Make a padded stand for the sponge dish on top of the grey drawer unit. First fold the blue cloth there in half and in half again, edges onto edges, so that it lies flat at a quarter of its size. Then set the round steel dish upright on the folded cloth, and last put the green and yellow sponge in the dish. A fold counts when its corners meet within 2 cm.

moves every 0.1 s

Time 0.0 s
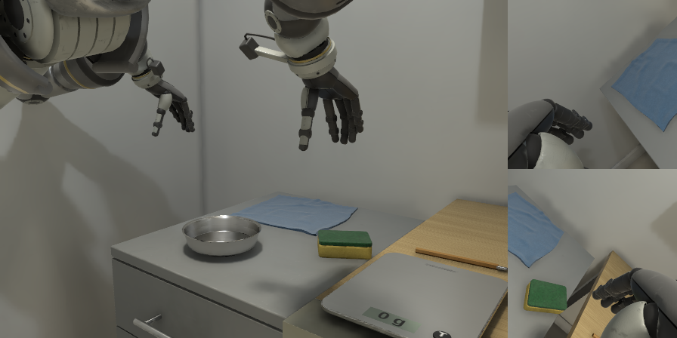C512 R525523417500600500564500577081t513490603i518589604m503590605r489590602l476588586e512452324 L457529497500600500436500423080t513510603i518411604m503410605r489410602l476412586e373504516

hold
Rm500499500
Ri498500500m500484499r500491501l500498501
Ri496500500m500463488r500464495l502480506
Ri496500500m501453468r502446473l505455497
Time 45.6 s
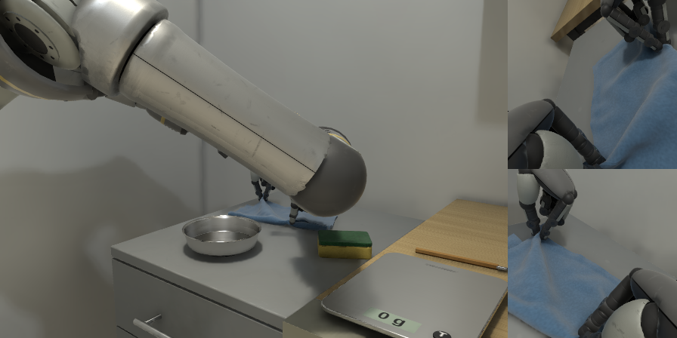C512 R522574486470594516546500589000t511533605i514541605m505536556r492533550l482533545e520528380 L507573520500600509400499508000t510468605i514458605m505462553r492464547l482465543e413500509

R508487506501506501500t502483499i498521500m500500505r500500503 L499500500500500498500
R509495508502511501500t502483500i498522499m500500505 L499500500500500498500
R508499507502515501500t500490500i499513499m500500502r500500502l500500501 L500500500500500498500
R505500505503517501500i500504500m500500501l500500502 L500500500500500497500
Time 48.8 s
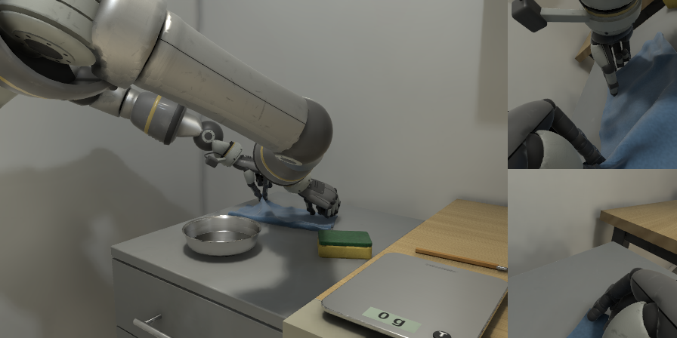C512 R541578504512585552598499478021t513516604i513563605m505536562r492533555l482533550e516519410 L507573520523597507403523508000t510468605i514458605m505462553r492464547l482465543e403504511

hold
Rt499500500
hold
Rt499502500i500497500
R499503501t499505500i500495500
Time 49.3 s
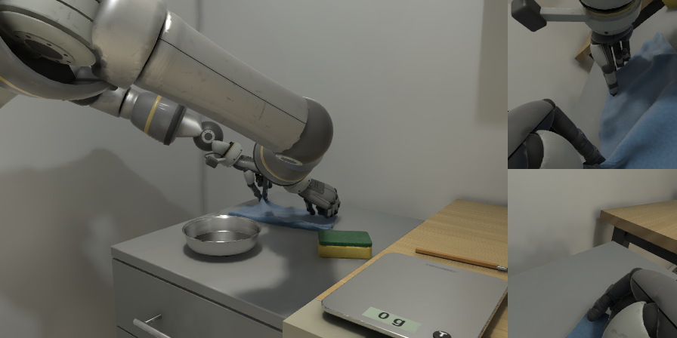C512 R541578504512585552598499479020t513516604i513562605m505536562r492533555l482533550e516519410 L507573520523597507403522508000t510468605i514458605m505462553r492464547l482465543e403505511

R498503501e501496504
R498503501i500495500e501494505
R498503501t499504500i500495500e501495504
R497503501t499504500i500495500e500496504
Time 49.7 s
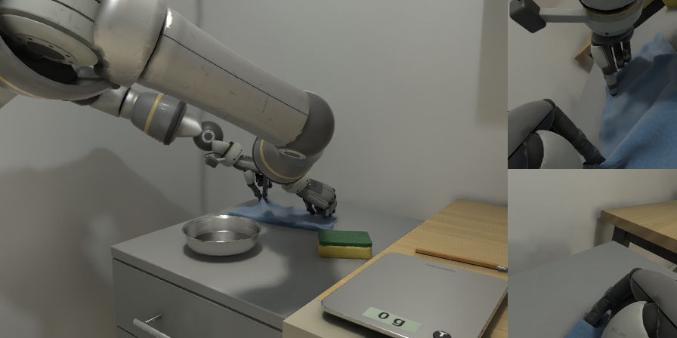C512 R540578504512584552598499479013t514521605i513556606m505536562r492533555l482533550e516517411 L507573520523597507403523508000t510468605i514458605m505462553r492464547l482465543e403505511

R497503501t499504500i500495500e500496504
R497503501t499504500i500495500e500496504
Rt499504500i500494500e500496504
R497503501t499504500i500494500
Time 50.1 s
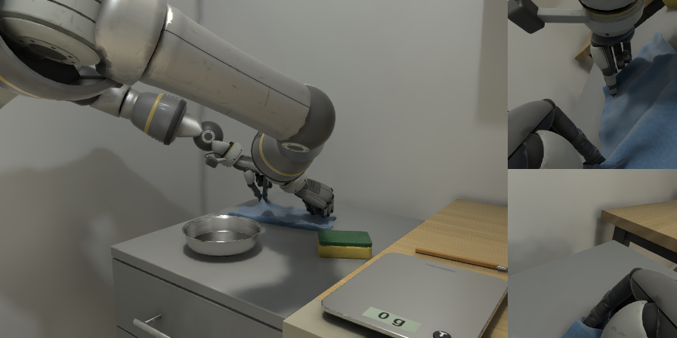C512 R539578504512584552598499478006t514525605i513550606m505536562r492533555l482533550e517514413 L507573520523597507403523508000t510468605i514458605m505462553r492464547l482465543e403505511

R497503500t499505500i501494500e500496504
R497503500t499505500i501494500e500494505
R497503501t499505500i501493499e500495504
Rt499505500i501494499
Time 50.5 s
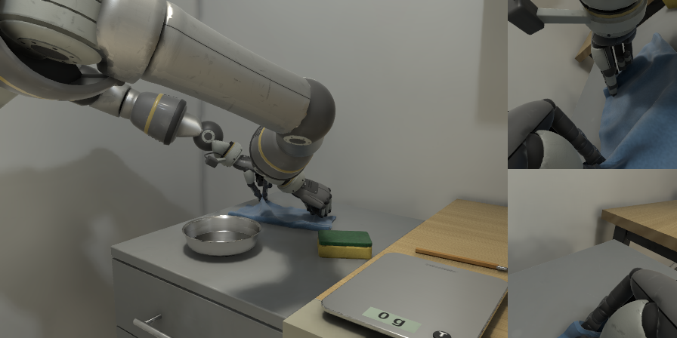C512 R537578504512584552598499479000t514530605i514544606m505536562r492533555l482533550e517512414 L507573520523597507403523508000t510468605i514458605m505462553r492464547l482465543e403505511

R500503500t499505500i501494498
Rt499506499
Rt498506500i500497499
Rt499507498i501493498
Rt500511496i502488496m500500498r500501498l500500498
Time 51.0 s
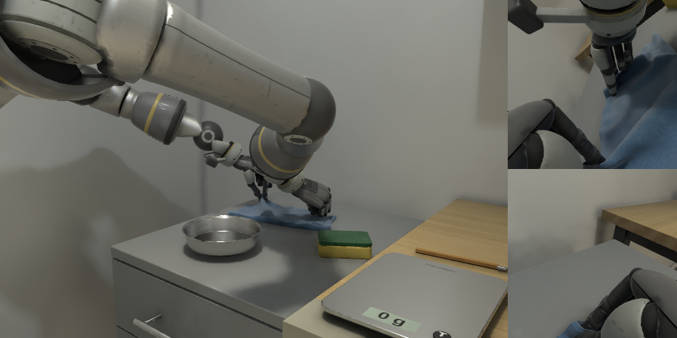C512 R537577504512584552598499479000t514532606i514545606m505536562r492533555l482533550e517512414 L507573520523597507403523508000t510468605i514458605m505462553r492464547l482465543e403504511

Rt500516493i503483493m500500497r500500497l501500498
Rt500516494
Rm500500497r500500498l501500498
Rm500500497r500500498
Rr500500498l500500498
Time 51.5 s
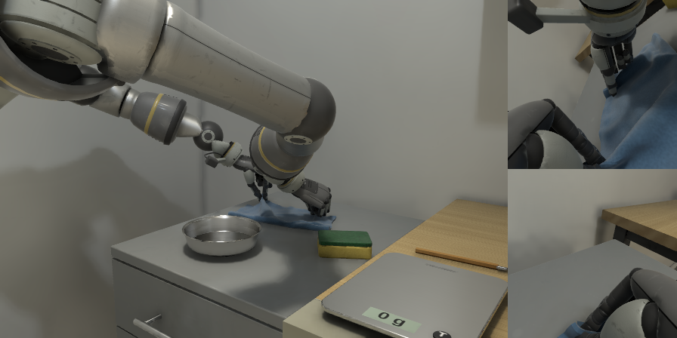C512 R537578505512584552598499479000t514531605i514544606m506536557r492534552l483533547e517512414 L507573520523597507403523508000t510468605i514458605m505462553r492464547l482465543e403505511

Rm500500497r500500498l500500498
Rr500500498
Rm500500498r500500498l500500498
Rm500500498r500501498l500501498
Rm500501498
hold
Rr499501499l500501499
hold
hold
Rr500501499
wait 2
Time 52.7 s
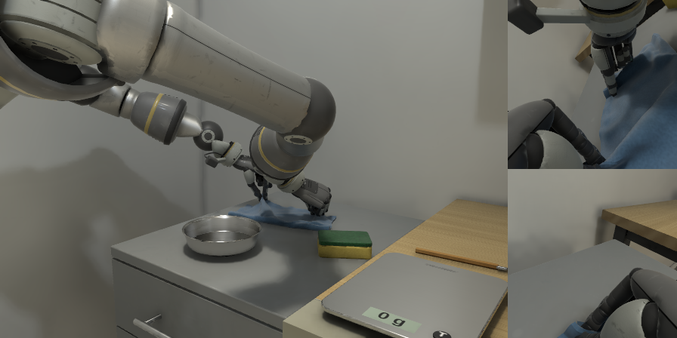C512 R537578505512584552598499479000t514531605i514544606m506537553r492536547l482535543e517512414 L507573520523597507403523508000t510468605i514458605m505462553r492464547l482465543e403504511

Rr500501500
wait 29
R499499497 L498502497
R498495495 L496504493e499494502
R497494492 L496503491
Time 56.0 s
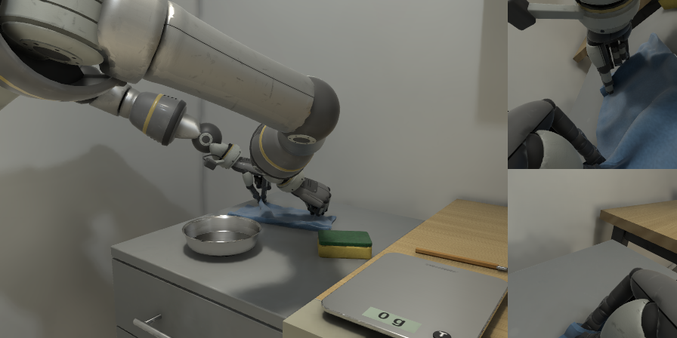C512 R537577503512585552598499479000t514531605i514544606m506537553r492536547l482535543e518512413 L506574519523597507403522508000t510468605i514458605m505462553r492464547l482465543e403503512

R495495489t500512496i502488496 L496502491
R495499488t500509497i502491497m500500501r500500501l500500501 L495504492
R496501490r500499502 L496505493
R497501494m500500502l500499502
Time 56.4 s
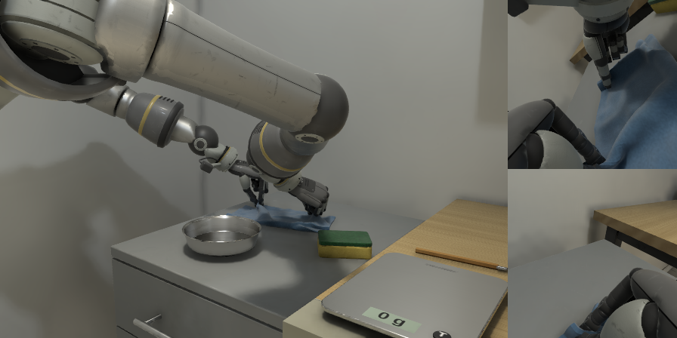C512 R535575499512585552598499478000t514531605i515544606m506537554r492536548l482535543e521511409 L504575515523597507403523508000t510468605i514458605m505462553r492464547l482465543e401503512

L499500498
Rm500500502
Rr500500501
hold
L500501500
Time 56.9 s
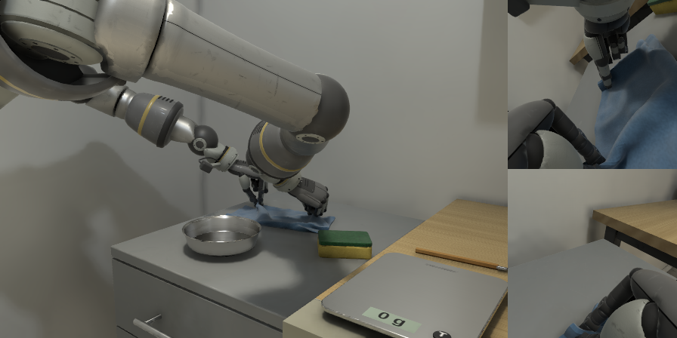C512 R535576498512585552598499478000t514531605i515543606m505537556r492535550l482534545e521511409 L504575515523597507403523508000t510468605i514458605m505462553r492464547l482465543e401503512

L500502500
hold
hold
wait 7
R500501500
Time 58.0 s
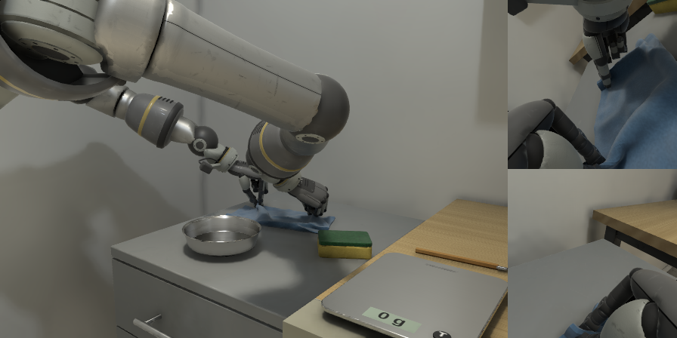C512 R535576498512585552598499478000t514531605i515543606m505537556r492535550l482534545e521511409 L504575515523597507403523508000t510468605i514458605m505462553r492464547l482465543e401504512

R500503500500501500500
R500505500500502500500
R500506500500502500500
R500505499500502500500e499498504
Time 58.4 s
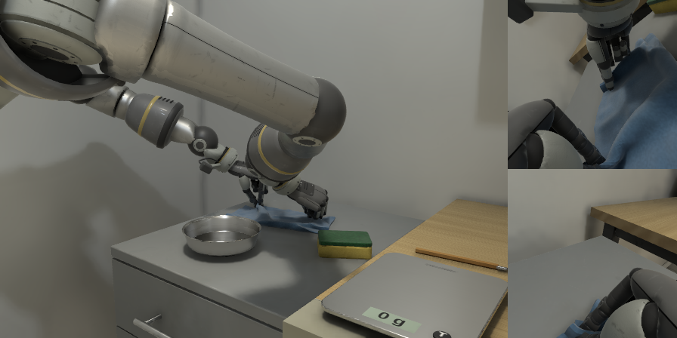C512 R535577498513585552597499476000t514531605i515543606m505537556r492535550l482534545e520512409 L504575515523597507403522508000t510468605i514458605m505462553r492464547l482465543e401504512

hold
Rt499510497
Rt500512496i501489496 L500501500
Rt500513496i501488495m500500499r500500499
Rt500514496i501487495m500500498l500501499
Rt499509497i500493497m500500499l501500500
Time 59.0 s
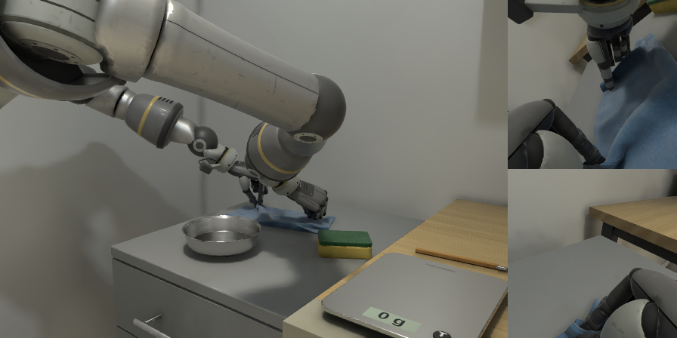C512 R535577498514584552597499475000t513532605i514544606m506537555r492535549l482534545e520511410 L504575515523597507403523508000t510468605i514458605m505462553r492464547l482465543e401504512

R502502499t499496499i499506500m500499504r500500502l501499502
Rt500485499i499518500m500500505r500500504l501498503
R502503499t499484499i498522500m500500505l500499505
R503502499t499483499i499521498m500500504r500500503
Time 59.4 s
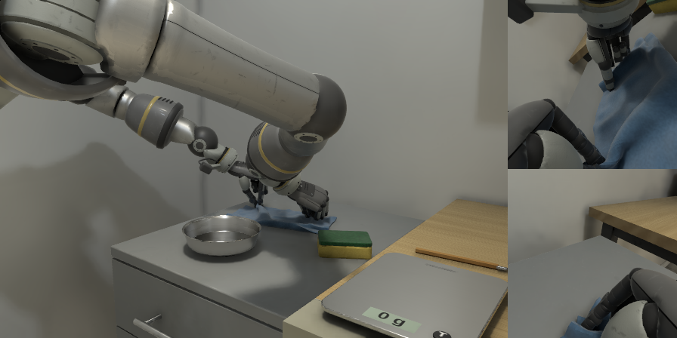C512 R535577498514584552597499475011t513522605i514553606m506537559r492535552l482532547e520511410 L504575515523597507403523508000t510468605i514458605m505462553r492464547l482465543e401504512

R503502499t499487499i499517497m500500502
R503502499t499490499i500512498m500500502
Rr500499501
R502501500t499497500i500506500r500499502
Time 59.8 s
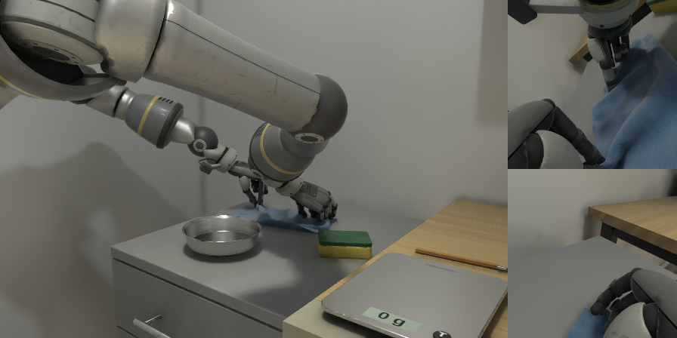C512 R537578498514585552597499475031t514510603i513570603m506537562r492535554l482533550e520511410 L504575515523597507403522508000t510468605i514458605m505462553r492464547l482465543e401504512

R502501500t499507501i500494502r500499501
R503501500t500514500i501487501m500500497r500500498l500500498
R503501499t500517499i501484500l501500498
R503501499
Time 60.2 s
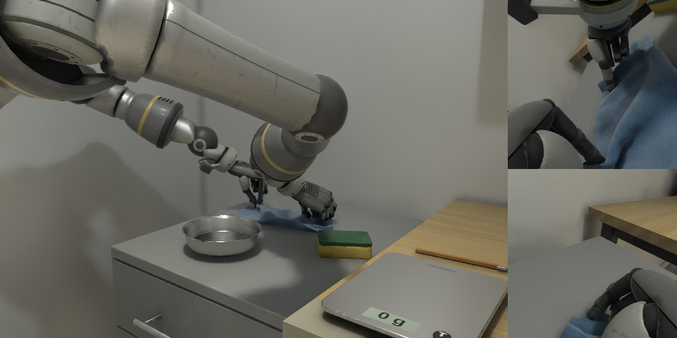C512 R537578498513585552597500475016t515520604i514560604m506537560r492534553l482533548e520511409 L504575515523597507403523508000t510468605i514458605m505462553r492464547l482465543e401504512

R503501500t499508499i500494500m500500497r500500498l501501498
Rt499503500i500498500r500500498
Ri499500500m500500497r500500498l500500498
Rt498501500i499501500m500500497r500500498l500500498
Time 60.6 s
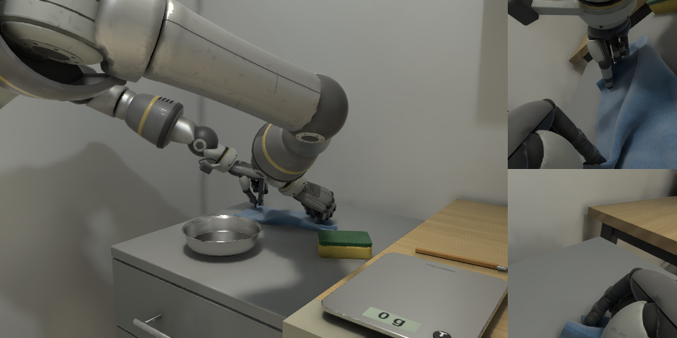C512 R538578498514585552597499475009t515524604i514555604m506537557r492534551l483533546e520511409 L504575515523597507403523508000t510468605i514458605m505462553r492464547l482465543e401504512

Rm500500499
Rt498500500i500502501m500500501r499500500l500501500
R500494499m500500503r500500502l500500502
R500486499
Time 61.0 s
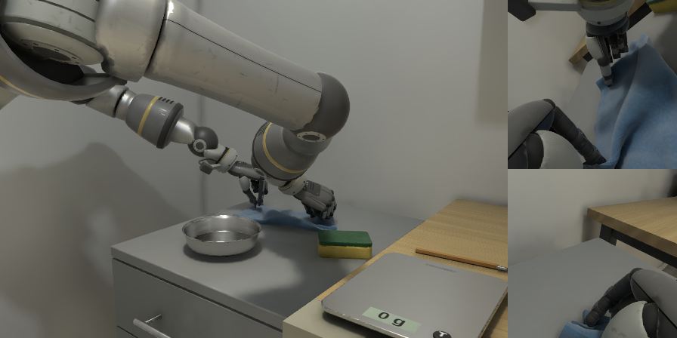C512 R538576497514585551597499475010t513524604i513558605m506537558r492534551l482534546e521510409 L504576515523597507403522508000t510468605i514458605m505462553r492464547l482465543e401504512

R498479499t499499500m500500503r500500502l500499502
R495475498t500496501i500501500m500500504r500500502
R488477492497501501500t500492501i500504500m500500502l500500501
R481482486494502502500t500491500i499506500m500500502r500500502l500500501
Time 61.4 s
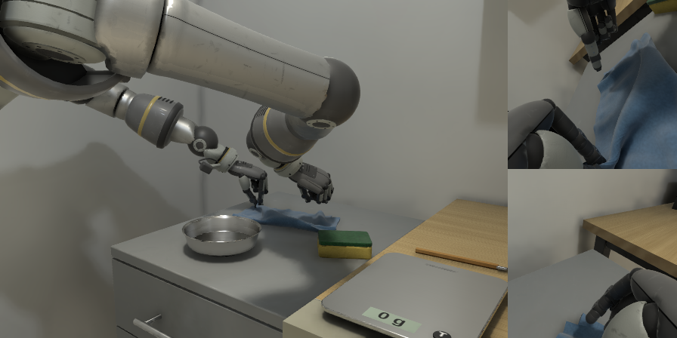C512 R534566495513586549597500474016t513519604i513560605m506537561r492534553l482533548e524505407 L504575515523597507403523508000t510468605i514458605m505462553r492464547l482465543e401504512

R477486484493502502500t500494500l500500501
R477488484494502502500r500500502l500500501
R481491488495501502500i500501500m500500501l500500501
R487494491497501501500t500499500
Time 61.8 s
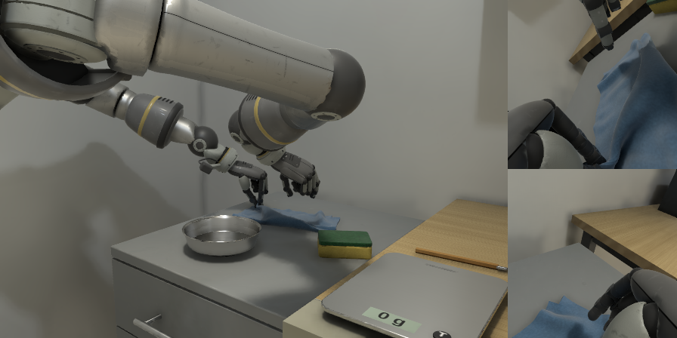C512 R526562489512590542596500472023t513515604i512564605m506537562r492534555l482533549e525503406 L504575515523597507403523508000t510468605i514458605m505462553r492464547l482465543e401504512

R493497495l501500501
R498499498499500500500
hold
hold
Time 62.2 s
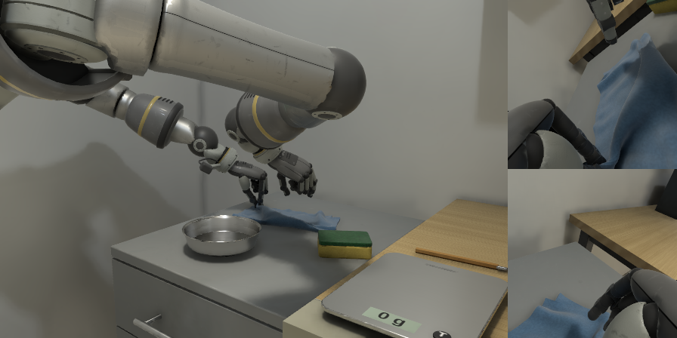C512 R525561487512591541596500472023t512515604i512564605m506537562r492534556l482533550e525502406 L504575515523597507403523508000t510468605i514458605m505462553r492464547l482465543e401504512

L505500499
L510500497e511498497
L513500496e514498496
L512500497e512499496
